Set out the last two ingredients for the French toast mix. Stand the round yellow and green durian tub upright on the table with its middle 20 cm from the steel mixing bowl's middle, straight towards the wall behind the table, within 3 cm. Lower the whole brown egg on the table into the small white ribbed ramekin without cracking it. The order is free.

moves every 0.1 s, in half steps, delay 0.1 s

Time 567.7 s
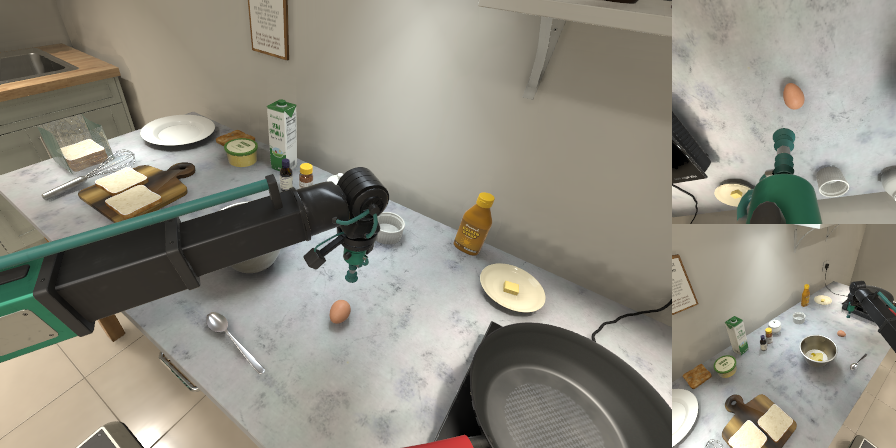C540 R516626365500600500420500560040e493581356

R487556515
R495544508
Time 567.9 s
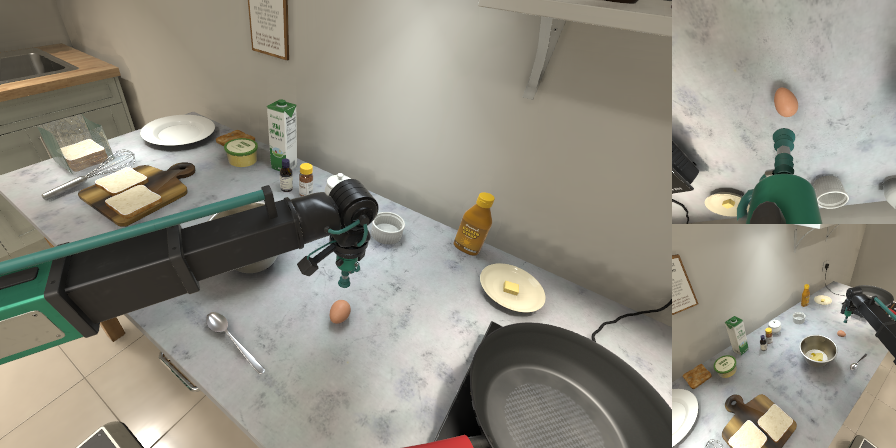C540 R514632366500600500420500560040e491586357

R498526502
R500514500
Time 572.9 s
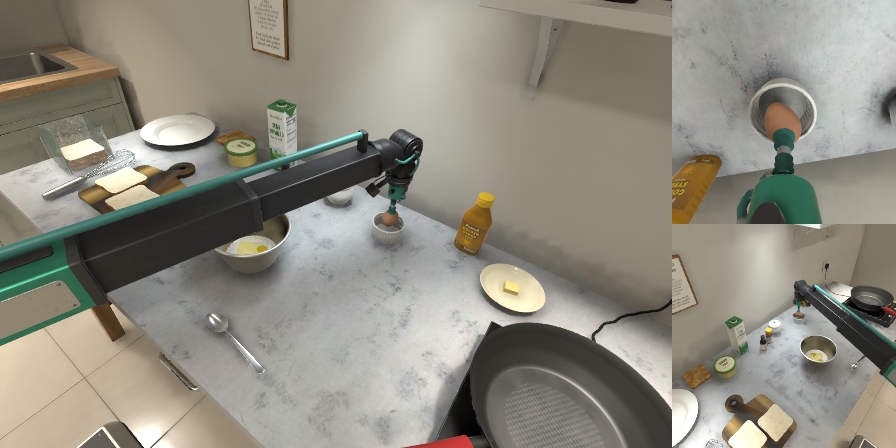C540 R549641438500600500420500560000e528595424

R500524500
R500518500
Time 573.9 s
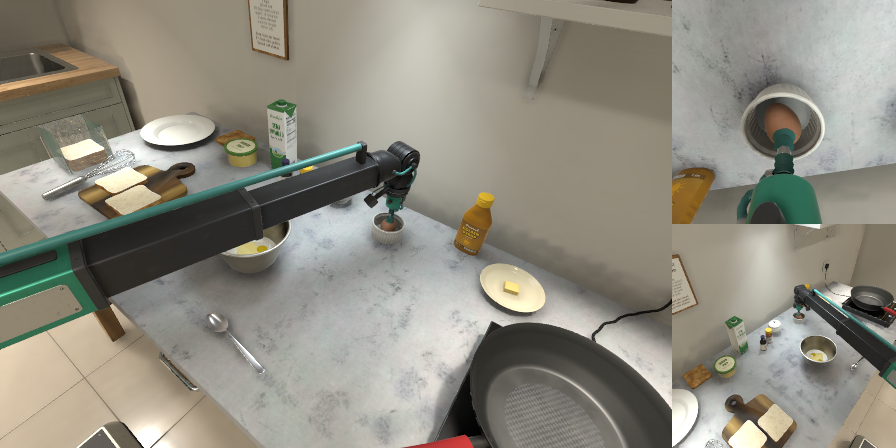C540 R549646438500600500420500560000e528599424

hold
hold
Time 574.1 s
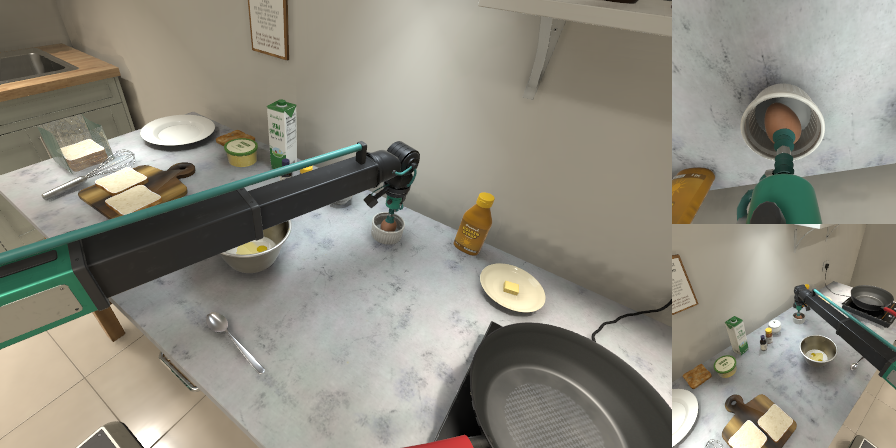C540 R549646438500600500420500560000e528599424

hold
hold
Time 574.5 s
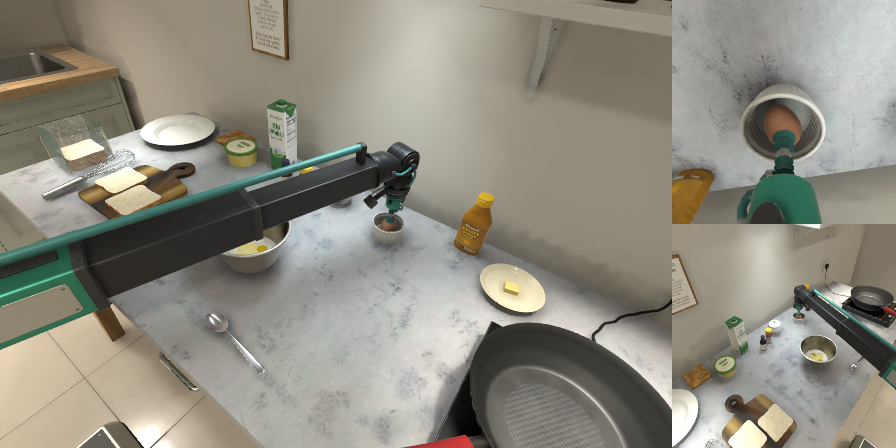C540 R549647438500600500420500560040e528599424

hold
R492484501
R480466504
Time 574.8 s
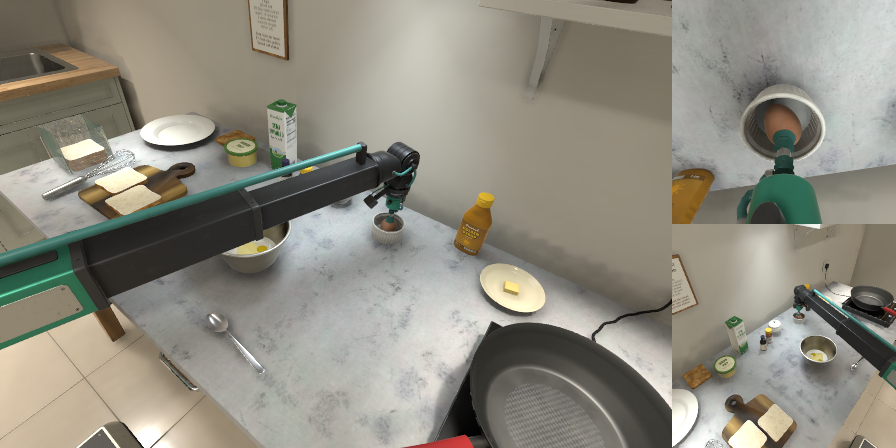C540 R549646438500600500420500560040e528598424

R455454512
R434456520
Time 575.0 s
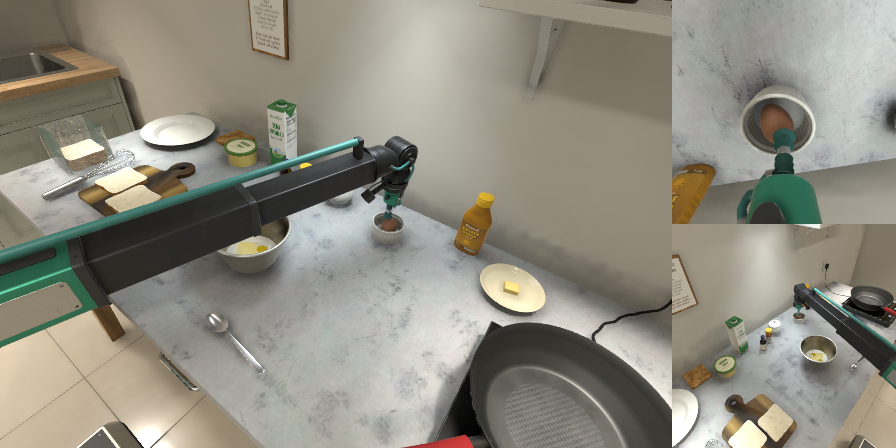C540 R544641439500600500420500560040e524594425

R415460526
R405462531
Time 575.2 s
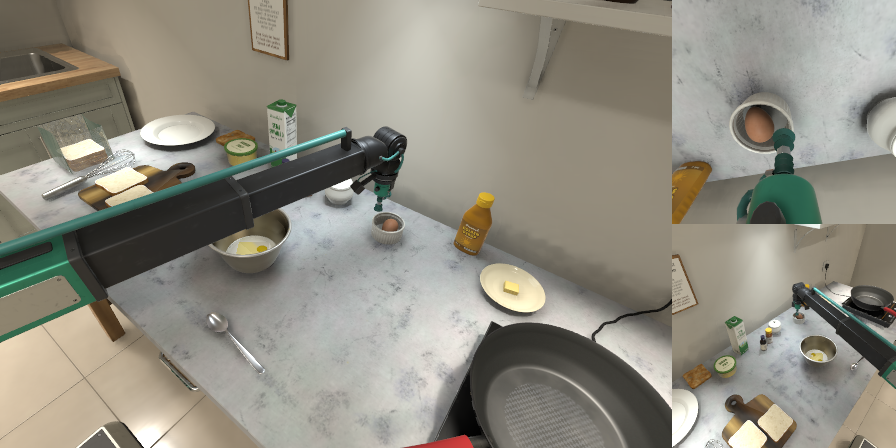C540 R535636442500600500420500560040e515590427

R400468535
R402474537
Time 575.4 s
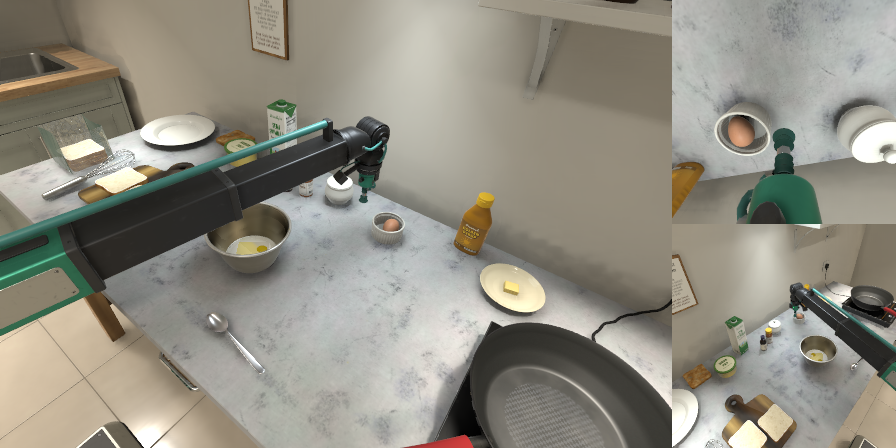C540 R525633445500600500420500560040e505587430

R402476541
R399478544
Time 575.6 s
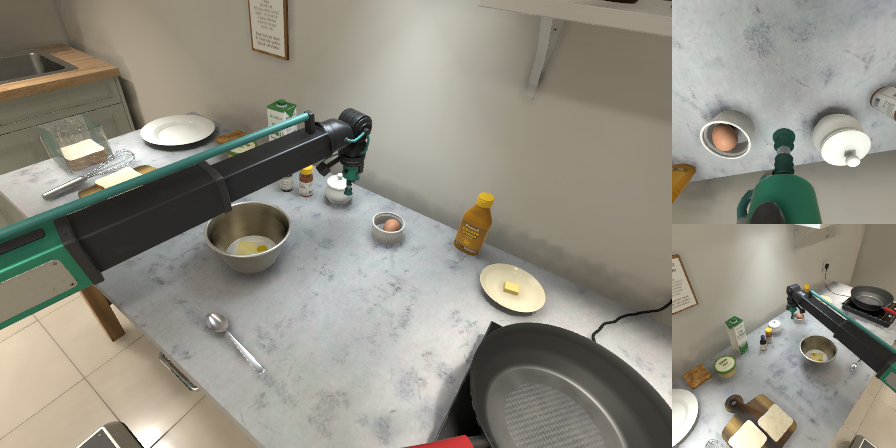C540 R514630450501600500420500560040e496584433

R399480546
R405482547
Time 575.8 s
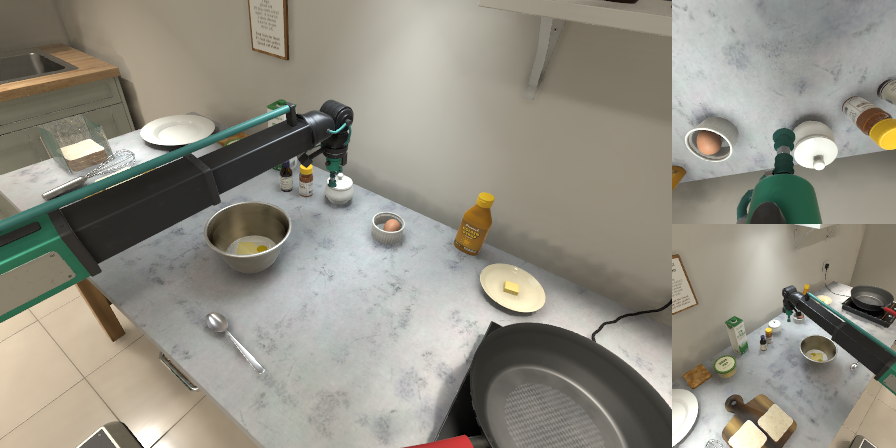C540 R503628455500600500420500560040e486582437

R405482551
R406484553
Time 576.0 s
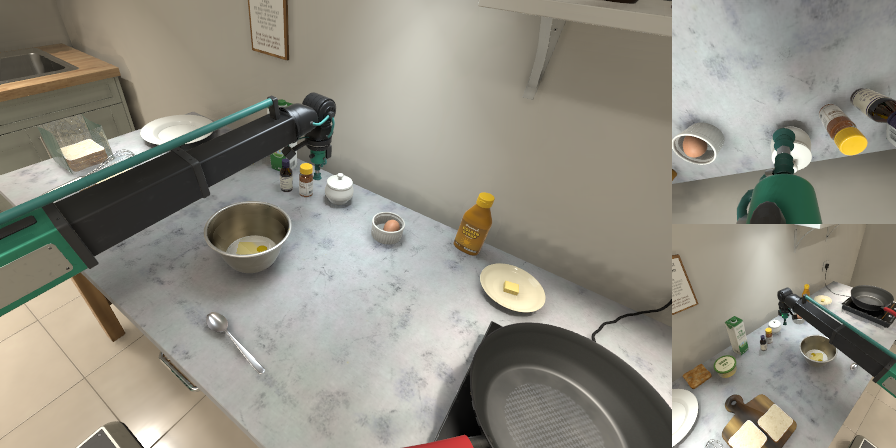C540 R493626460501600500420500560040e476581442

R406486557
R406486559
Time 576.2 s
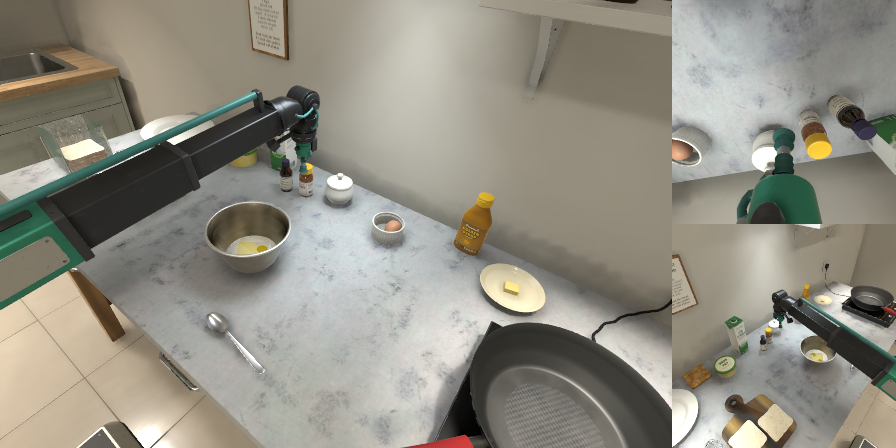C540 R483625466501600500420500560040e467579447

R412488560
R411490566
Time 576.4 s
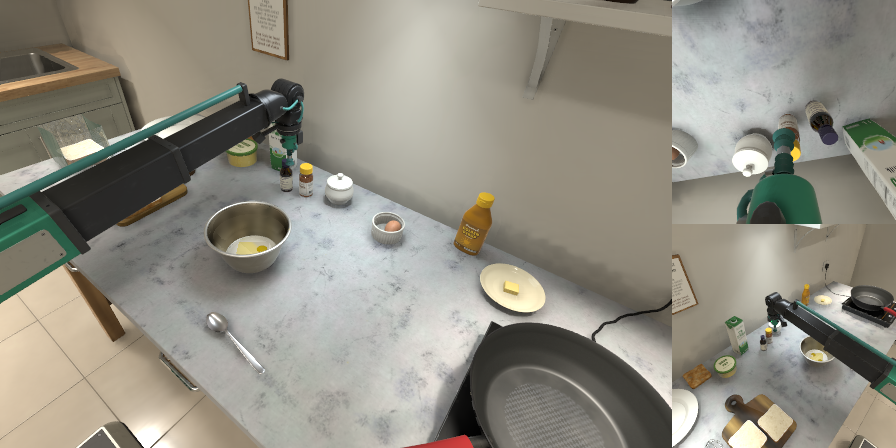C540 R473623473500600500420500560040e458578453

R415492570
R417492572
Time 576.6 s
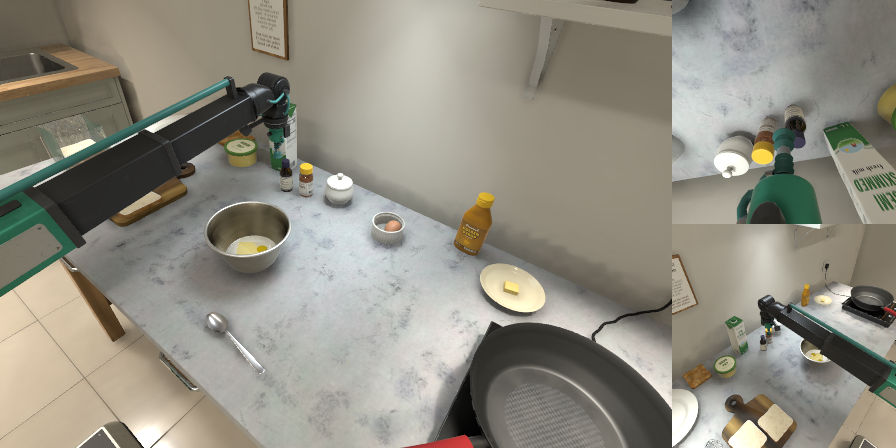C540 R464622480500600500420500560040e450577460

R421494573
R420496577
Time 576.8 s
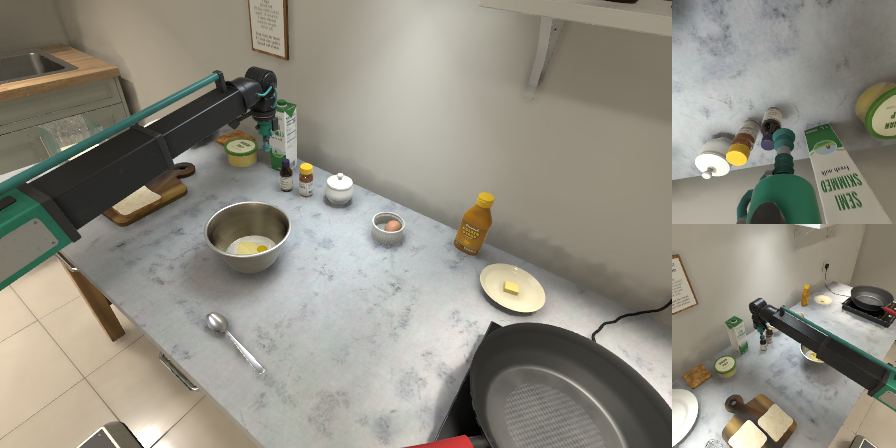C540 R455622488500600500420500560040e443577467

R424500581
R432504584
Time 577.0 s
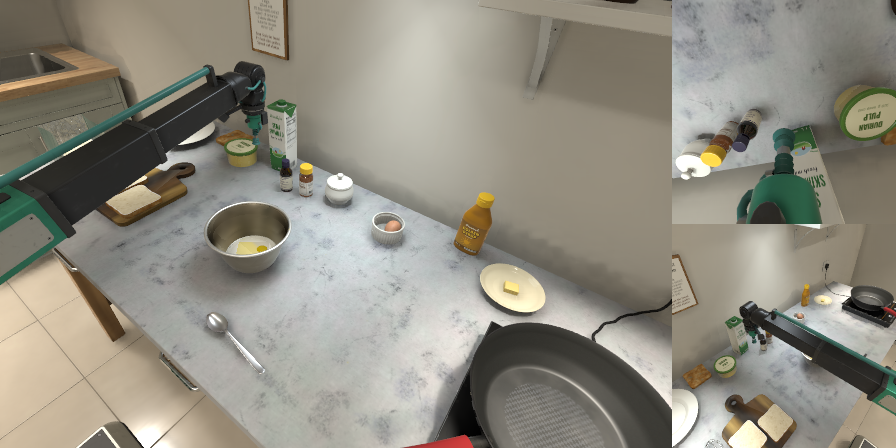C540 R447621497500600500420500560040e436576475

R437506586
R441510589
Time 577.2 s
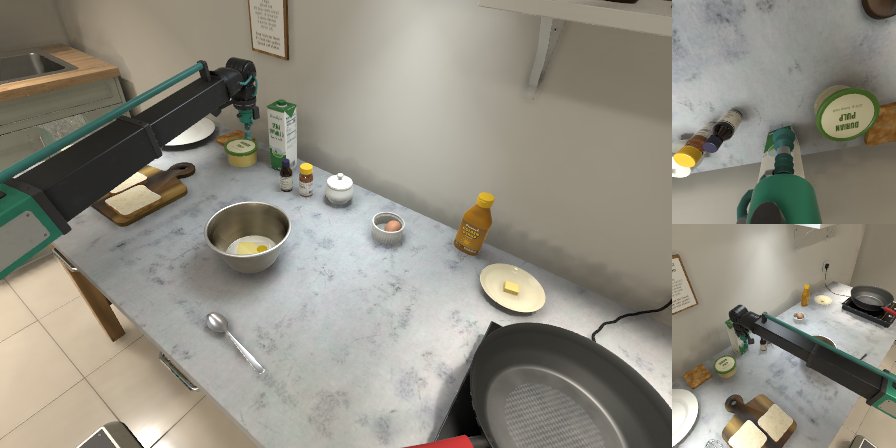C540 R440622506500600500420500560040e430577484

R447518589
R458526582
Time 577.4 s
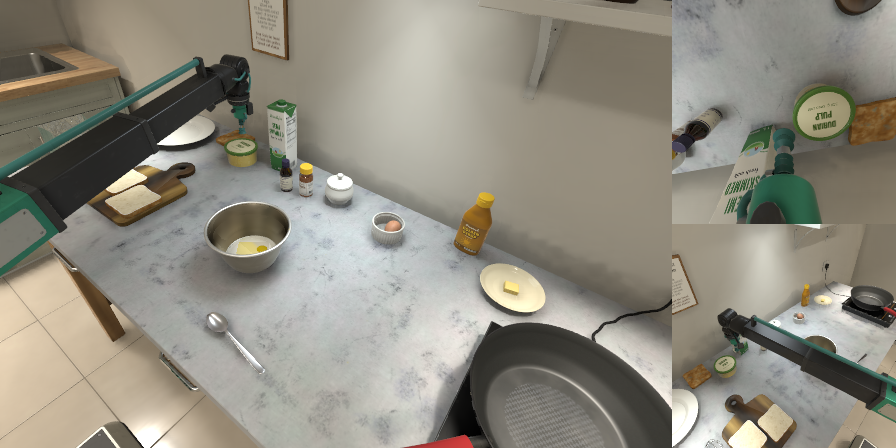C540 R434624516500600500420500560040e425578493

R469532571
R483534555
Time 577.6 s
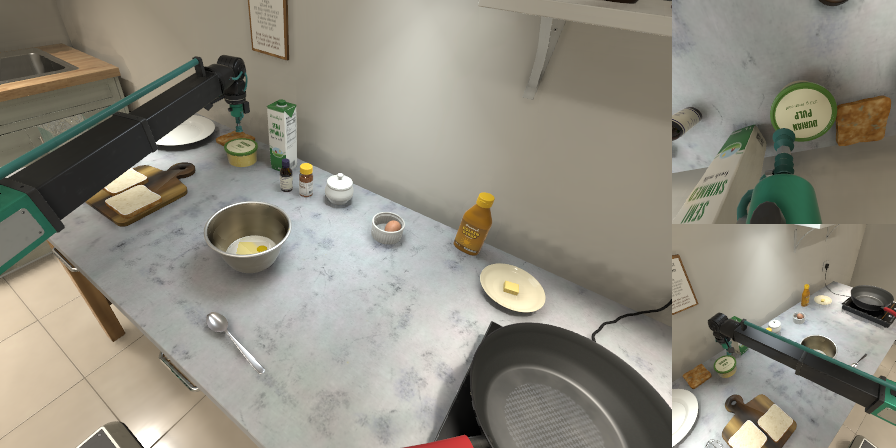C540 R431627524500600500420500560040e422581501

R491534533
R496530516
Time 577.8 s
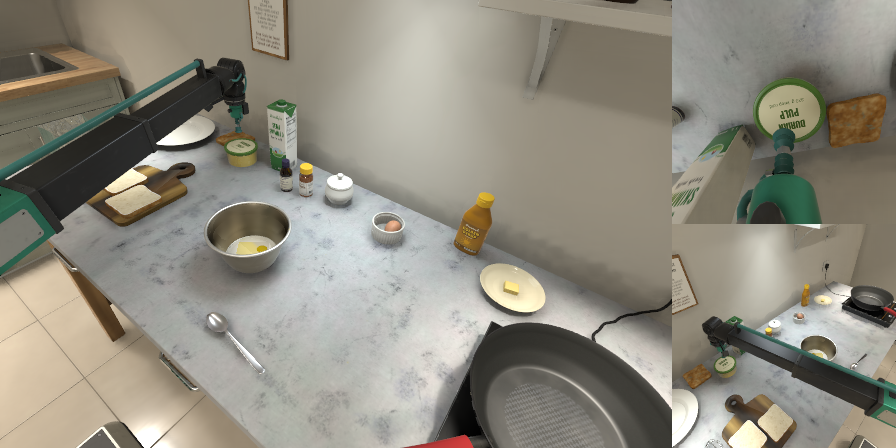C540 R430631528500600500420500560040e421585505

R500518504
hold
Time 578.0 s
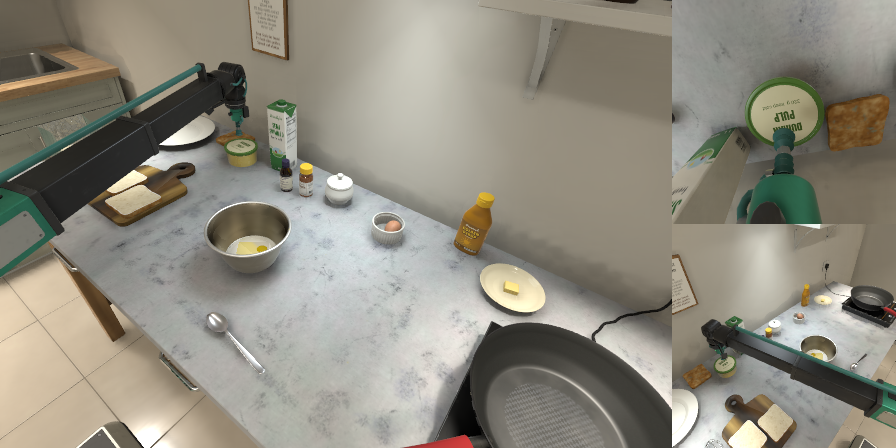C540 R429633529500600500420500560040e421587505

R500502500
hold
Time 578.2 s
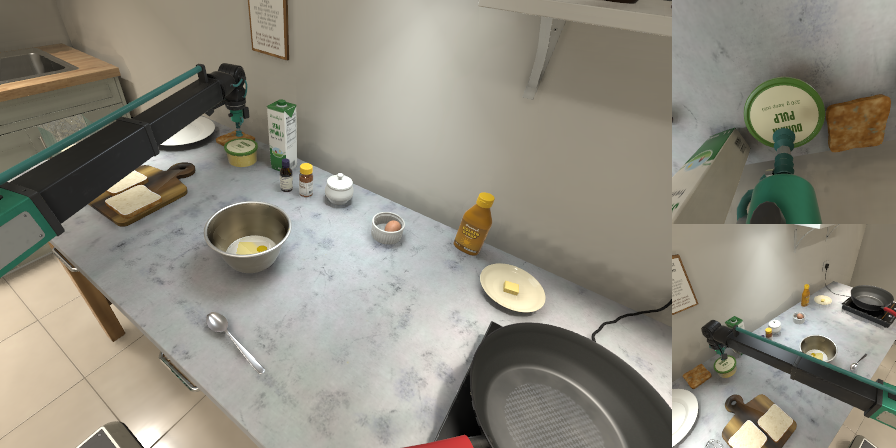C540 R429634529500600500420500560040e421587505

hold
hold
R502516500500500500460
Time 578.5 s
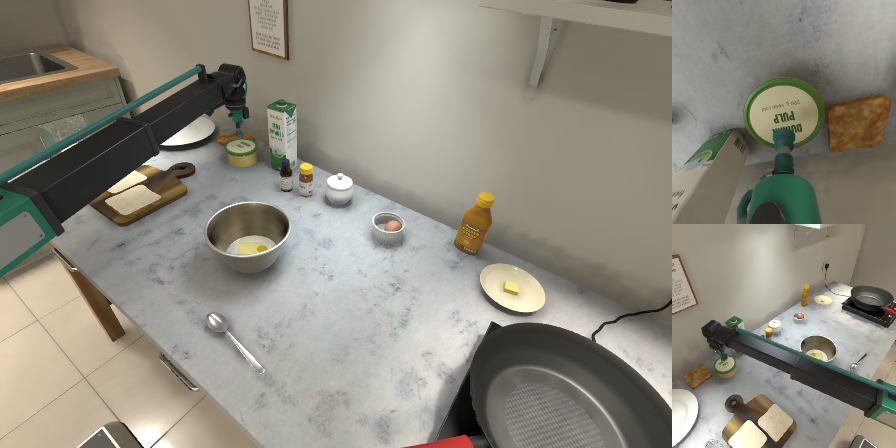C540 R429634529500600500420500560040e421587505

R502534502
R502540502
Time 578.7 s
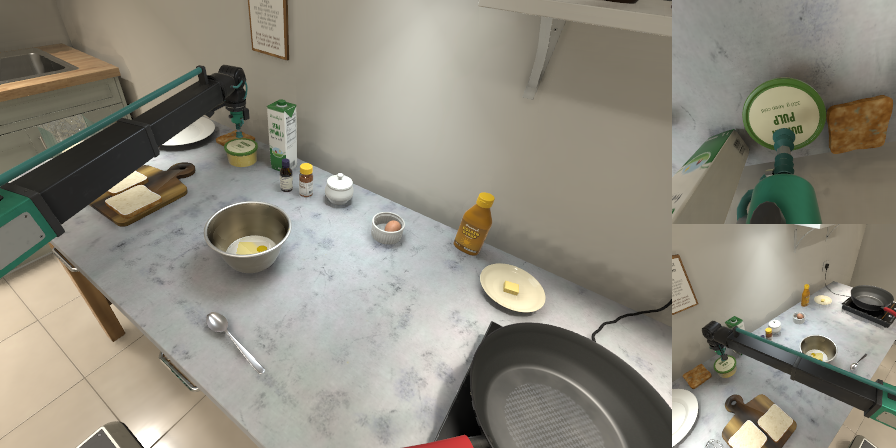C540 R430637529500600500420500560040e421590505

R500536502
R500524500
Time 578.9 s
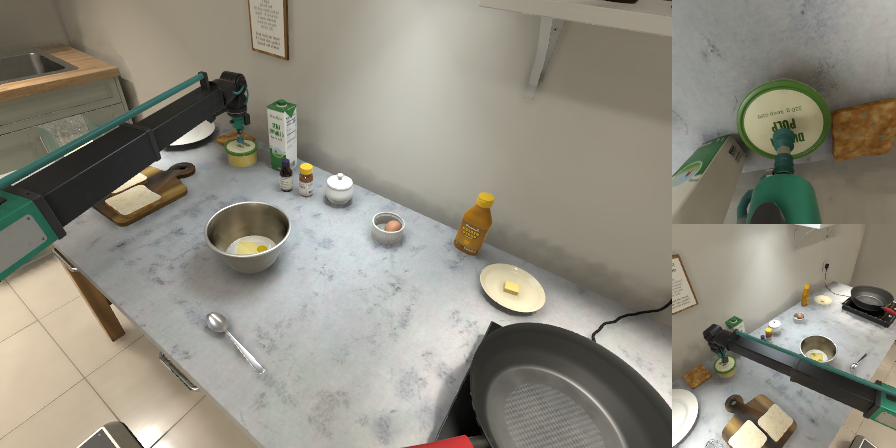C540 R430641529500600500420500560000e421594506

R500516500
R500510500
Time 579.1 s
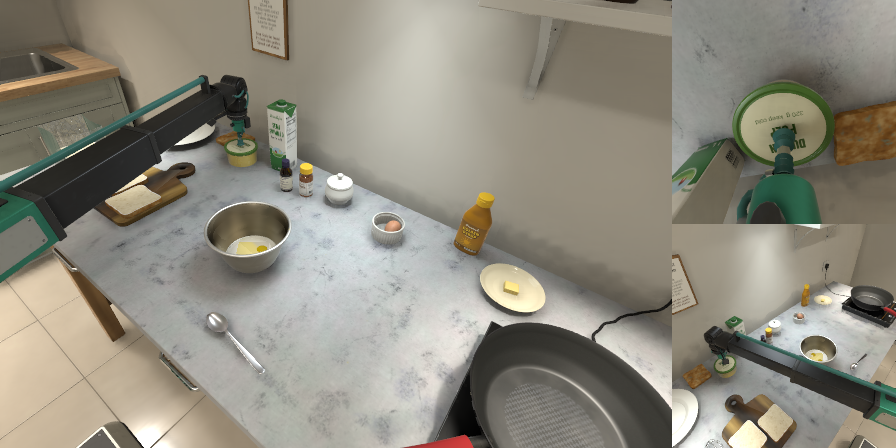C540 R430643529500600500420500560000e421595506

R500506500
hold
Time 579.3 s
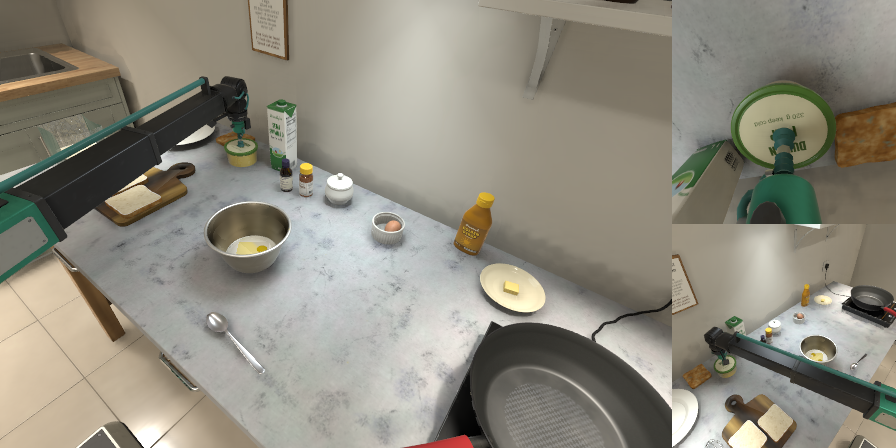C540 R430643529500600500420500560000e421596506

hold
R500490496
R501472488
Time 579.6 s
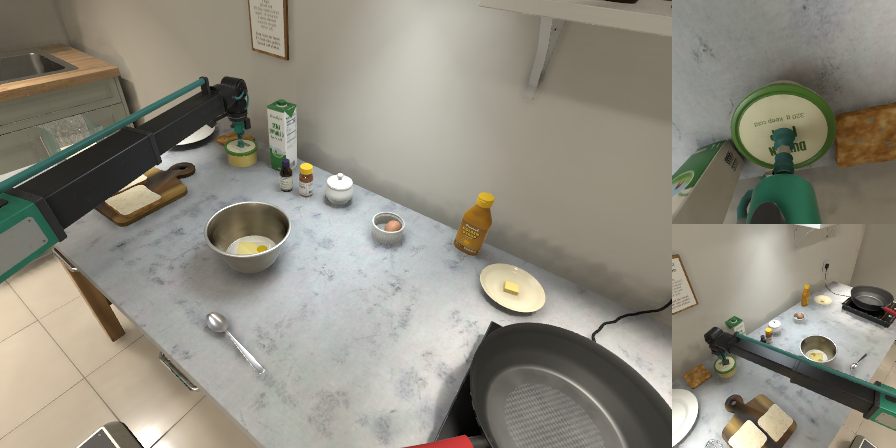C540 R430643529500600500420500560000e421595505

R503456466
R506448442
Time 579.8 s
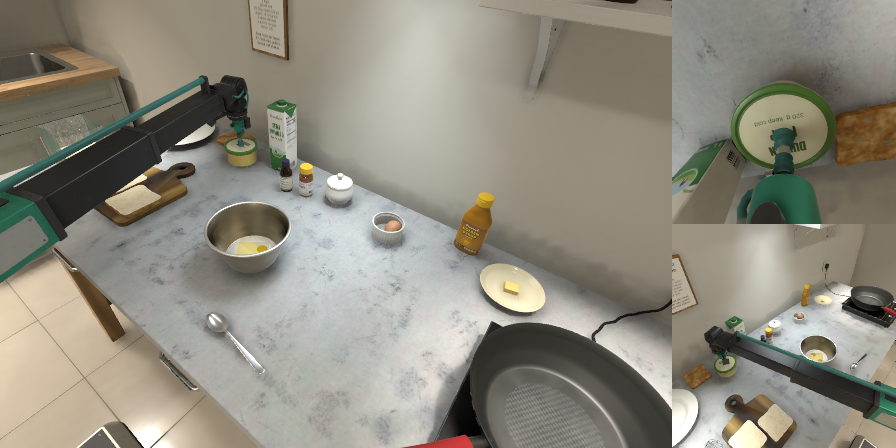C540 R430640527500600500420500560000e421592502

R512454419
R517466403
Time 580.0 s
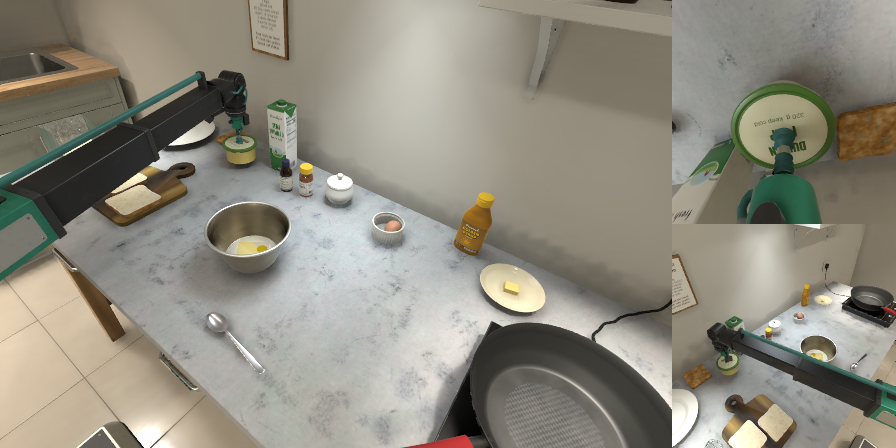C540 R431635520500600500420500560000e422587494

R522474396
R528480398
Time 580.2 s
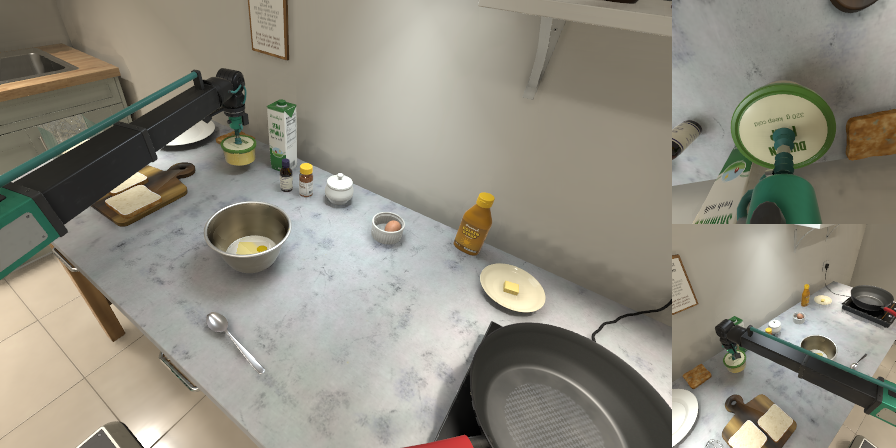C540 R433632509500600500420500560000e423585484

R536484397
R542488400
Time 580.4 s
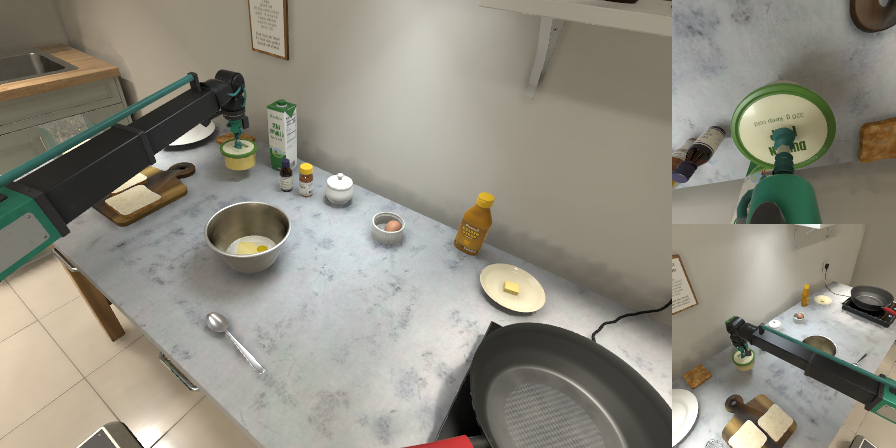C540 R436630498500600500420500560000e427584473

R547492404
R553494405
